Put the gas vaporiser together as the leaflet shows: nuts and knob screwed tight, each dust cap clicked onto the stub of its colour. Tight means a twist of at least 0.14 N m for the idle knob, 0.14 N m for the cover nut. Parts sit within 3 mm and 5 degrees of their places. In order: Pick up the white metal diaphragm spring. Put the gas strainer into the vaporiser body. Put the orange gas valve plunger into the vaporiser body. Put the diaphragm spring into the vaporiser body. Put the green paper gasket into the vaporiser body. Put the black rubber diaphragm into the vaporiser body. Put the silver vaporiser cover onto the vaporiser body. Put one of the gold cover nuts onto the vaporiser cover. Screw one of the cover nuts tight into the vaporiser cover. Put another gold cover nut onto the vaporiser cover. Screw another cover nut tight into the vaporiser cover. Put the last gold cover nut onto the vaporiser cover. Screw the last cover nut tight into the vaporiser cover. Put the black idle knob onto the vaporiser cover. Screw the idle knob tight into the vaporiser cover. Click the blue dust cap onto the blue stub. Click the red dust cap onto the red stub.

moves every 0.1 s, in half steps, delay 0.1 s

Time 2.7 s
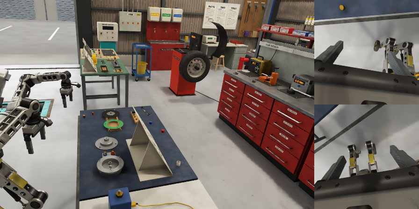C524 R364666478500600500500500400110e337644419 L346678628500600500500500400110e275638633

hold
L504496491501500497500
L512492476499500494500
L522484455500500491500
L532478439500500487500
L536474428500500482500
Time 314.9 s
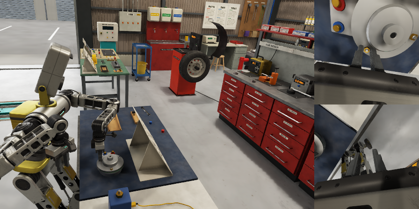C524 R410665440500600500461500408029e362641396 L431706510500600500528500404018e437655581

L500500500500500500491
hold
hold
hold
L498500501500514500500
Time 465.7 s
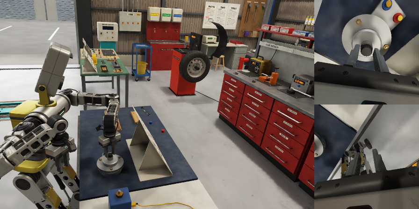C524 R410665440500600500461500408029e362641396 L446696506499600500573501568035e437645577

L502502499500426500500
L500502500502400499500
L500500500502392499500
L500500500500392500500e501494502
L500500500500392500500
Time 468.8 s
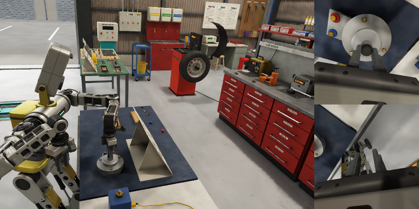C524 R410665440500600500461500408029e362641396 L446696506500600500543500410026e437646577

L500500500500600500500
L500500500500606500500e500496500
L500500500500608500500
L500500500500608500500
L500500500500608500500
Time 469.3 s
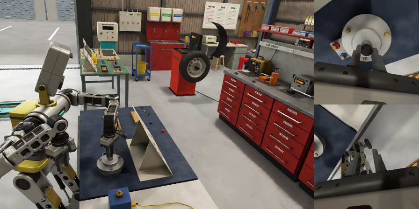C524 R410665440500600500461500408029e361641396 L446696506500600500454500411026e437646577

L500502500500608500500e501494497
L500502500500608500500
L500502500500608500500
L500502500500608500500
L500502500500608500500
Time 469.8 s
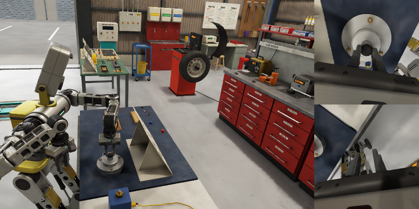C524 R409665440500600500461500408029e362641396 L446696506500600500400500491026e437645577

L501502502500608500500e500494504
L501500502500608500500
L501500502500608500500
L501500502500608500500
L500500500499608498500
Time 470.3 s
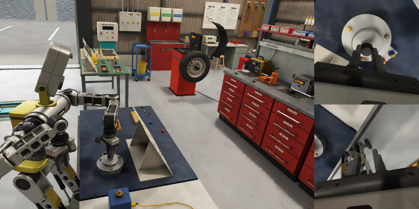C524 R410665440500600500461500408029e362641396 L446696506500600500439500579026e437645577

L500502500500608500500e500496500
L500502500500608500500
L502502499500608500500
L502502499500610500500
L502502499498608501500
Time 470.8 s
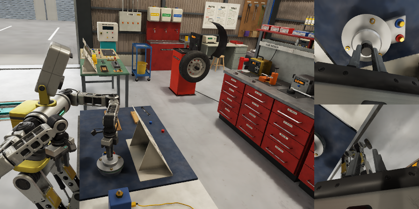C524 R409665440500600500461500408029e361641396 L446696506500600500534500594026e437645577

L502502499500580500500e500496504
L502502499500538500500
hold
hold
L502502499500498500515
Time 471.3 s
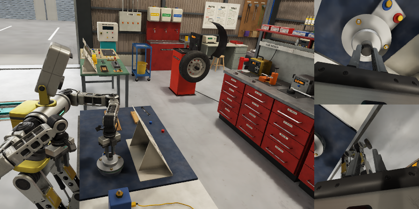C524 R409665440500600500461500408029e362641396 L446696506499600500573500568026e437645577

L502502499499498498508
hold
L500500500498472501500
L500500500498428501500
L500500500500398500500
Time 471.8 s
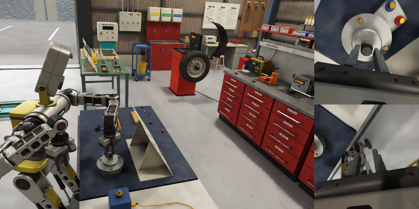C524 R410665440500600500461500408029e362641396 L446696506500600499561501579034e437645577

L500500500501390502500e501494497
L499500498500390500500
L500500500500390500500
L498498501500390500500
L501498502500388500500
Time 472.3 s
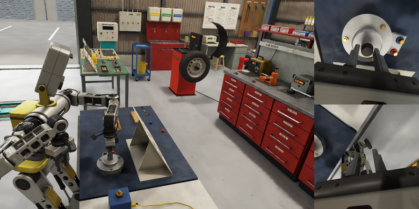C524 R410665440500600500461500408029e362641396 L446696505500600499466501594034e437645577

L500500500500390500500
L499502498500390500500e500496500
L499500498501390502500
L500498500501390502500
L500498500500390500500
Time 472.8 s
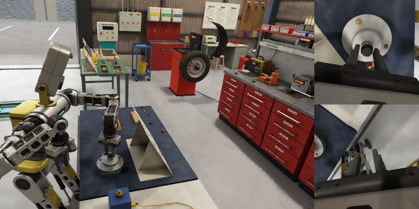C524 R410665440500600500461500408029e362641396 L446696505500600500402500519034e437645577

L500498500500390500500
L500500500500390500500e501496497
L500500500500388500500
L500498500500388500500
L501498502500390500500
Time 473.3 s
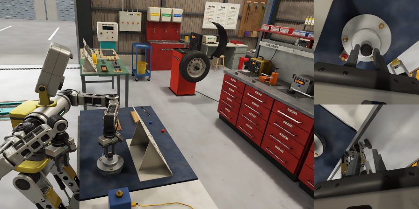C524 R410665440500600500461500408029e362641396 L446696505500600500433500426034e437645577

L501500502500390500500
L500502500500390500500e500498500
L500502500500418500500
L500500500500462500500
hold
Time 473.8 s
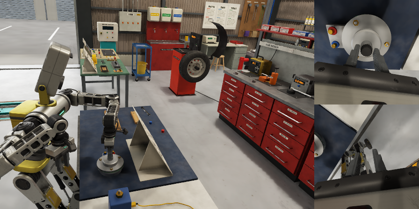C524 R410665440500600500461500408029e362641396 L446696506500600500514500401034e437646577

L500500500500500500466
hold
hold
hold
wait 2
L500500500500542500500
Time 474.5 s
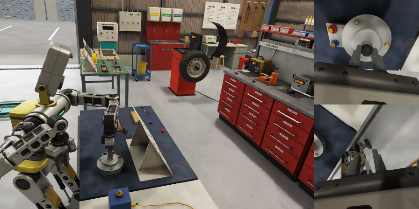C524 R410665440500600500461500408029e362641396 L446696506500600501515501401026e437646577

L500500500500586500500
L500500500500602500500
L500502500500602500500
L500500500500604500500e500496500
L500500500500604500500
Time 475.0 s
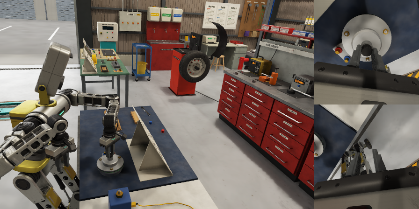C524 R410665440500600500461500408029e361641396 L446696506500600500441500419025e437646577

L498500501500604500500
L498500501500604500500
L500500500500604500500e501494497
L501500502500602500500
L501500502500594500500
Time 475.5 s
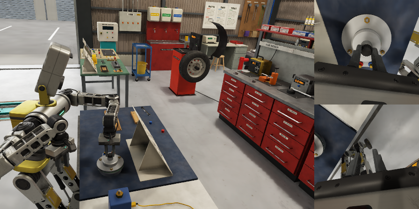C524 R409665440500600500461500408029e361641396 L446696505500600500400500503026e437645577

L501500502500586500500
L503500501500574500500
L503500501500562500500
L503502501500550500500e500496500
L503502501500540500500
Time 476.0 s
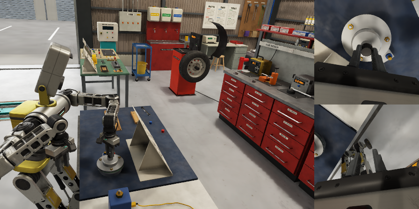C524 R409665440500600500461500408029e362641396 L446696505500600500425500566026e437646577

L503502501500538500500
L503502501500536500500
L503500501500528500500
L500500500500500500500
hold
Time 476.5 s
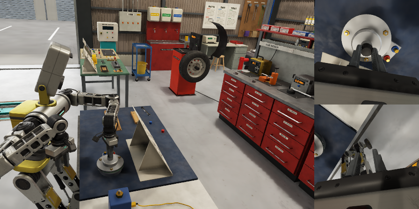C524 R409665440500600500461500408029e361641396 L446696506500600500447500585025e437645577

hold
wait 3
L500500500500502500500
L500500500500506500500
L500500500500510500500
L500500500500512500500
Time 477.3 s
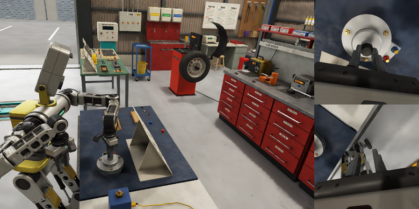C524 R410665440500600500461500408029e361641396 L446696506500600500445500583026e437645577

L500500500500514500500
L500502500500512500500
L500502500500508500500
L501502502500506500500
hold
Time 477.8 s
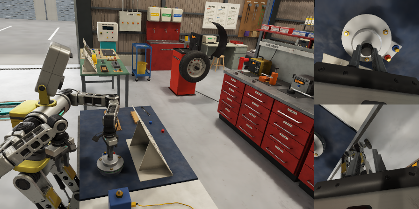C524 R409665440500600500461500408029e361641396 L446696506500600500449500586026e437646577

hold
L500502500500504500514
hold
hold
hold
L500496500
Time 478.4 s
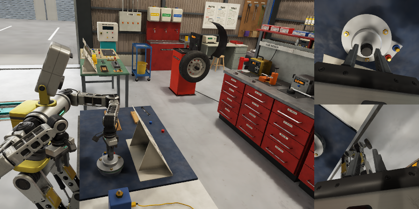C524 R410665440500600500461500408029e361641396 L446696506500600499451500587040e437646577

L500490500
L500482500
L502474499
L503470501
L503468501
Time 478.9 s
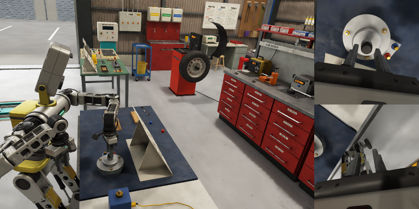C524 R410665440500600500461500408029e361641396 L446693506500600499451500587040e437644577

L501470502
L498478501
L498486501
hold
hold
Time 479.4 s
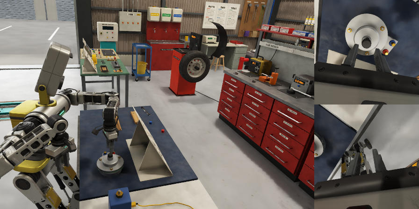C524 R410665440500600500461500408029e361641396 L446686506500600499451500587040e437641577

hold
L496500511500492500500
L493500526500484500500
L490498543500474500500
L488496553500468500500e498496555
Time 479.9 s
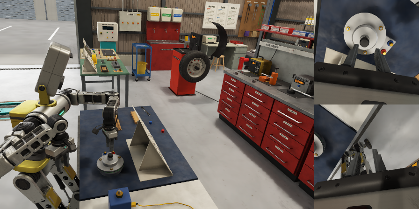C524 R410665440500600500461500408029e361641396 L445686508500600499446501584040e437641580

L484498557500464500500e496492558
L483502555500464500500e494496555
L481502556501464502500e492506555
L480498559501464502500e488500557
L481498561501466502500e486500556
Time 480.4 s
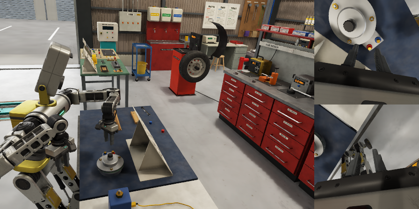C524 R410665440500600500461500408029e361640396 L441686523500600499422501563040e436641595

R500500500 L484498562502466499500
L484498562500464500500
L484498562501464502500
L483498560501464502500
L482498558501466502500
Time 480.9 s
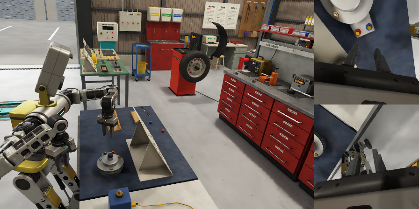C524 R410665440500600500461500408029e362641396 L436685540500600499406501534040e431641611

L486498561500466500500
L490498565500464500500
L495498574500464500500
L499498579497464499500
L502498580497466499500
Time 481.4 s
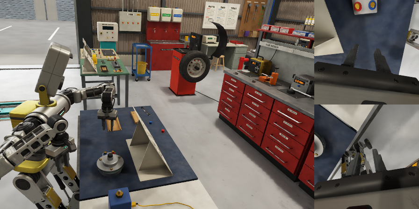C524 R410665440500600500461500408029e362641396 L433684557501600499400501501040e421642628

L504498579497466499500e432496561
L506502580497464499500
L507504581497464499500
L505504582497464499500
L505500582497464499500
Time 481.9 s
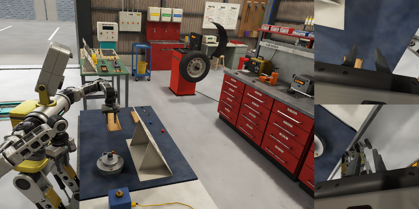C524 R410665440500600500461500408029e361641396 L434685579502600496405501468040e401642645

L505502582497466499500
L506502584499466498500
L504504583499464498500
L502506580497464499500
L511506575497466499500
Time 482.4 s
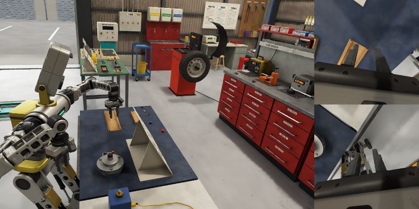C524 R410665440500600500461500408029e361641396 L436685601505600495421501439040e381643653

L524506571498466496500
L546508560498464496500
L564510548499464494500
L575514543498466492500
L574516541498466492500
